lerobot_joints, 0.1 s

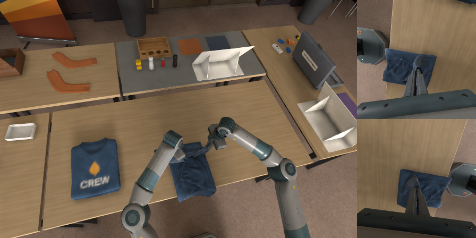R joints 99 18 -79 64 -85 100 -42, 740 -96 225, 3 12 -99, -100 0 -3, 4. L joints 98 19 -77 65 -86 101 -24, 736 102 224, 3 -12 -99, 95 30 -1, 4. Torso joints 584. Base. Camera 412 256 1253, 46 -20 -86, -28 -96 7
{"right_j1.pos": 99.0, "right_j2.pos": 17.9, "right_j3.pos": -79.0, "right_j4.pos": 63.7, "right_j5.pos": -84.8, "right_j6.pos": 99.8, "right_j7.pos": -42.5, "right_grip.pos": 3, "left_j1.pos": 98.0, "left_j2.pos": 18.9, "left_j3.pos": -77.1, "left_j4.pos": 65.5, "left_j5.pos": -86.0, "left_j6.pos": 100.8, "left_j7.pos": -24.1, "left_grip.pos": 3, "t1.pos": 584.4, "forward.pos": 0.0, "left.pos": 0.0, "turn_left.pos": 0.0}

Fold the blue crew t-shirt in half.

{"right_j1.pos": 96.5, "right_j2.pos": 20.6, "right_j3.pos": -79.0, "right_j4.pos": 70.9, "right_j5.pos": -83.7, "right_j6.pos": 99.2, "right_j7.pos": -38.4, "right_grip.pos": 0, "left_j1.pos": 95.6, "left_j2.pos": 21.3, "left_j3.pos": -77.2, "left_j4.pos": 72.2, "left_j5.pos": -84.6, "left_j6.pos": 100.8, "left_j7.pos": -17.6, "left_grip.pos": 5, "t1.pos": 584.4, "forward.pos": -0.1, "left.pos": 0.0, "turn_left.pos": 0.0}
